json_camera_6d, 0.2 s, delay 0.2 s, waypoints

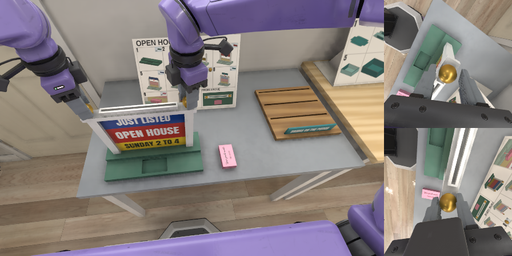R -10 -76 468, 0 56 83, -49 -72 48, 31. L -279 -53 448, 0 56 83, -48 -73 49, 44. Base. Head -6 56. Camera 1383, 0 -56 -83
{"right": {"position": [-0.010, -0.076, 0.468], "rotation": [-0.869, 0.411, -0.276, -0.495, -0.722, 0.484], "gripper": 0.031}, "left": {"position": [-0.279, -0.053, 0.448], "rotation": [-0.879, 0.396, -0.264, -0.476, -0.729, 0.491], "gripper": 0.044}, "base": [0.000, 0.000, 0.000], "head": [-0.103, 0.977]}

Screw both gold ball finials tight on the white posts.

{"right": {"position": [-0.010, -0.076, 0.469], "rotation": [-0.894, -0.369, 0.252, 0.447, -0.743, 0.499], "gripper": 0.000}, "left": {"position": [-0.279, -0.054, 0.448], "rotation": [-0.104, 0.826, -0.554, -0.995, -0.087, 0.057], "gripper": 0.044}, "base": [0.000, 0.000, 0.000], "head": [-0.095, 0.975]}
